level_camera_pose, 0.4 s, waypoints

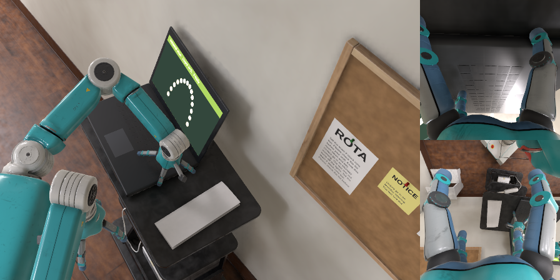R -195 1017 392, 0 100 0, 10 0 99, 126, tips 0 -73 123, 72 0 123, 0 72 123, -72 0 123. L -53 1418 806, -14 96 24, -25 20 -95, 126, tips 0 74 123, 95 0 109, 0 -73 123, -95 0 110. Camera 2533, 6 84 54, 100 -7 0
R451754348500600500510500599126t500500500i500500500m500500500r500500500 L487854451486596524475520405126t500500500i500500500m500500500r500500500

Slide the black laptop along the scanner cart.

L490850446486596524474520405119t500498501i501500499m500513500r498500498
